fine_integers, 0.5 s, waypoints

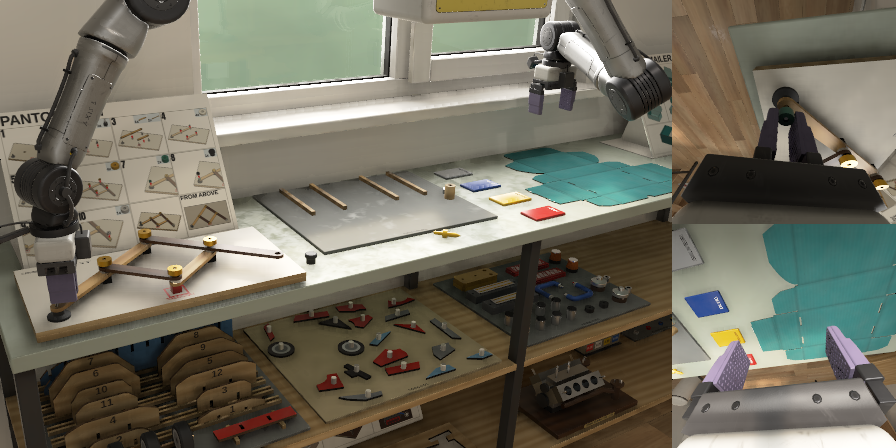R 165 -447 189, 0 0 -100, 0 -100 0, 94. L -49 783 65, 0 -1 -100, 97 -26 0, 17. Base. Camera -1130 929 600, 80 -47 -38, -50 -87 2
16469,-44670,18906,-31405,-30,45,9400,-4855,78267,6496,24903,19053,-78,1670,0,0,0

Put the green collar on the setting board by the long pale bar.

16477,-44677,18932,-31404,-30,46,9400,-4884,78184,5578,24903,19060,-69,0,-1,-9,0
